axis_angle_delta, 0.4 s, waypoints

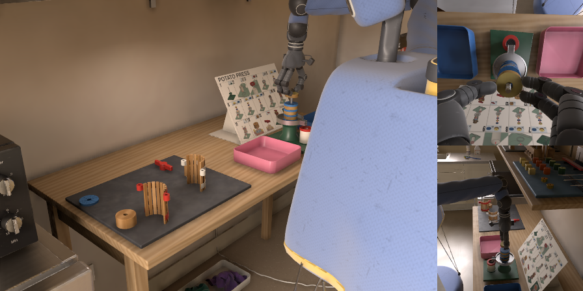R 673 -471 211, 4 0 -100, -7 100 0, 42, tips 0 -36 159, 15 30 160, -15 29 160. Base. Camera -376 844 645, 70 -61 -37, -66 -75 0

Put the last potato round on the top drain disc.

position: 0.1 -0.1 -2.3; rotation: -0.09 1.00 0.01 1.8; gripper: 2.8; thumb: 0.0 0.5 -0.2; index: 0.0 -0.5 -0.2; middle: 0.0 -0.2 -0.1
base: 0.0 0.0 0.0
